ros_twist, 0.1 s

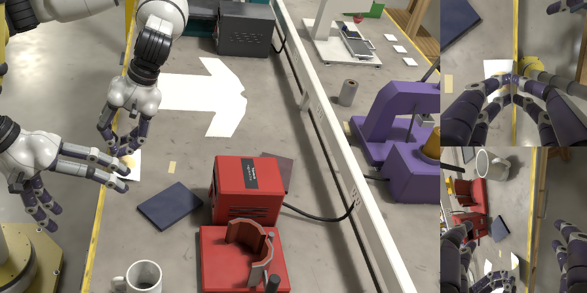R 684 -2 1001, 51 39 -77, -61 -47 -64, 202, tips 29 -117 235, 29 117 235, -29 117 235, -29 -117 235. L 567 234 966, -19 -25 -95, -76 -57 30, 0, tips 29 4 233, 29 -13 237, -29 -11 235, -29 8 233. Camera 1296 -501 1842, -35 68 -64, 83 54 12

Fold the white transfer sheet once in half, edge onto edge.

right_twist: {linear: {x: 0.000, y: 0.000, z: 0.000}, angular: {x: 0.00, y: 0.00, z: 0.00}}
right_gripper: {position: 0.202}
right_thumb: {thumb_x: 0.000, thumb_y: 0.000, thumb_z: 0.000}
right_index: {index_x: 0.000, index_y: 0.000, index_z: 0.000}
right_middle: {middle_x: 0.000, middle_y: 0.000, middle_z: 0.000}
right_ring: {ring_x: 0.000, ring_y: 0.000, ring_z: 0.000}
left_twist: {linear: {x: 0.018, y: 0.019, z: -0.001}, angular: {x: -0.38, y: 0.49, z: -0.02}}
left_gripper: {position: 0.000}
left_thumb: {thumb_x: 0.000, thumb_y: 0.000, thumb_z: 0.000}
left_index: {index_x: 0.000, index_y: 0.000, index_z: 0.000}
left_middle: {middle_x: 0.000, middle_y: 0.000, middle_z: 0.000}
left_ring: {ring_x: 0.000, ring_y: 0.000, ring_z: 0.000}
